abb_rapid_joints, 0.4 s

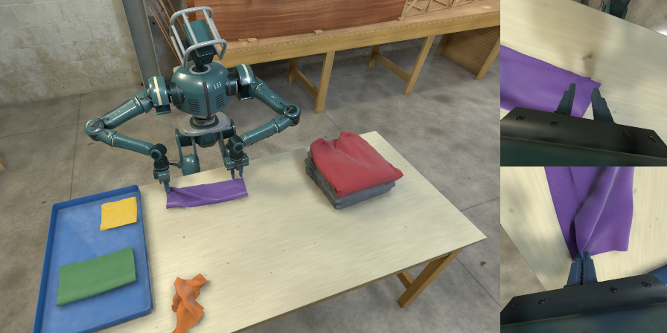R joints 57 71 -83 131 -127 73 -24, 359 -272 830, 24 -1 -97, 97 -3 24, 2. L joints 80 30 -100 111 -104 79 -92, 380 72 843, 0 -1 -100, -8 100 -1, 30. Torso joints 386. Base. Camera 1403 -184 1938, -68 22 -70, 30 95 0
T_ROB_R: MoveAbsJ [57.1,71.4,-82.8,130.5,-126.8,72.7,-24.2], vmax, fine, tool0;
T_ROB_R: g_MoveTo 2.0;
T_ROB_L: MoveAbsJ [80.0,29.5,-99.6,110.6,-103.5,78.9,-92.3], vmax, fine, tool0;
T_ROB_L: g_MoveTo 30.2;
Set_torso [385.7];
Set_base [0.0,0.0,0.0];

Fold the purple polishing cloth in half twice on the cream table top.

T_ROB_R: MoveAbsJ [57.1,71.4,-82.8,130.5,-126.8,72.6,-24.2], vmax, fine, tool0;
T_ROB_R: g_MoveTo 4.0;
T_ROB_L: MoveAbsJ [79.8,29.6,-99.7,110.6,-103.8,78.6,-92.1], vmax, fine, tool0;
